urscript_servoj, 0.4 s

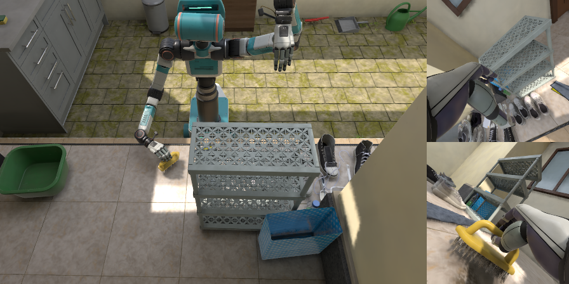R joints 13 22 6 78 113 -61 -99, 541 -218 88, 47 58 -67, 41 52 75, 15, tips 16 41 121, 20 71 123, 4 71 122, -13 70 120, -27 68 108. L joints 150 49 -72 72 88 -115 24, 502 331 799, 0 0 -100, -100 0 0, 93, tips 15 10 122, 21 -103 119, 4 -105 123, -13 -106 119, -28 -102 98. Torso joints 182. Camera 1451 116 1580, -57 -3 -82, -2 100 -3
servoj([0.2333, 0.3887, 0.1018, 1.3541, 1.9643, -1.0714, -1.7257]) # right
rq_move(214) # right
set_thumb([0.016, 0.041, 0.121]) # right
set_index([0.020, 0.071, 0.123]) # right
set_middle([0.004, 0.071, 0.122]) # right
set_ring([-0.013, 0.070, 0.120]) # right
set_little([-0.027, 0.068, 0.108]) # right
servoj([2.6138, 0.8520, -1.2596, 1.2623, 1.5386, -2.0105, 0.4188]) # left
rq_move(0) # left
set_thumb([0.015, 0.010, 0.122]) # left
set_index([0.021, -0.103, 0.119]) # left
set_middle([0.004, -0.105, 0.123]) # left
set_ring([-0.013, -0.106, 0.119]) # left
set_little([-0.028, -0.102, 0.098]) # left
set_torso([0.182])

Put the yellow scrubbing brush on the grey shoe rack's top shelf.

servoj([0.1680, 0.4103, 0.0768, 1.6832, 1.8818, -0.8434, -1.4728]) # right
rq_move(255) # right
set_thumb([0.017, 0.055, 0.114]) # right
set_index([0.020, 0.062, 0.121]) # right
set_middle([0.004, 0.068, 0.121]) # right
set_ring([-0.013, 0.067, 0.119]) # right
servoj([2.6130, 0.8530, -1.2596, 1.2633, 1.5388, -2.0100, 0.4190]) # left
